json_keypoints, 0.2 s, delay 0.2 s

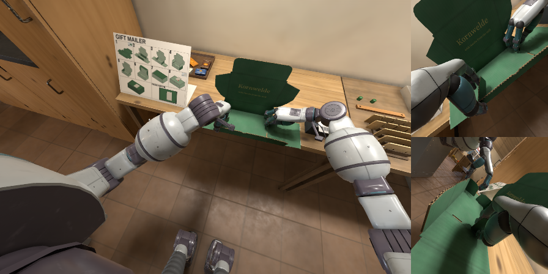R 717 -149 803, 24 36 -90, -6 93 36, 0, tips 18 50 150, 35 66 155, 5 68 154. L 601 85 845, 6 -1 -100, -99 14 -6, 52, tips 21 -22 153, 30 -94 154, 6 -94 155. Base. Head 18 59. Camera 172 22 1436, 49 16 -86, 31 -95 0
{"right": {"points": [688.0, -192.6, 910.8, 717.8, -158.3, 799.2, 716.6, -139.7, 806.4], "thumb": [18.2, 50.4, 150.2], "index": [34.8, 66.4, 155.0], "middle": [5.5, 67.6, 154.4]}, "left": {"points": [594.3, 86.0, 964.8, 565.5, 89.9, 842.9, 636.8, 80.2, 847.0], "thumb": [21.4, -21.6, 153.0], "index": [30.2, -94.5, 154.1], "middle": [6.0, -93.7, 154.6]}, "base": [0.0, 0.0, 0.000], "head": [0.313, 1.037]}

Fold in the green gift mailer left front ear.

{"right": {"points": [688.0, -192.2, 895.8, 716.6, -157.4, 784.1, 715.2, -138.4, 791.5], "thumb": [23.8, 70.8, 142.7], "index": [29.1, 47.1, 146.8], "middle": [6.3, 57.8, 150.0]}, "left": {"points": [602.6, 58.8, 954.9, 578.7, 60.4, 833.5, 638.8, 55.7, 836.7], "thumb": [21.6, -26.4, 152.8], "index": [30.1, -89.6, 153.8], "middle": [6.0, -81.7, 154.2]}}
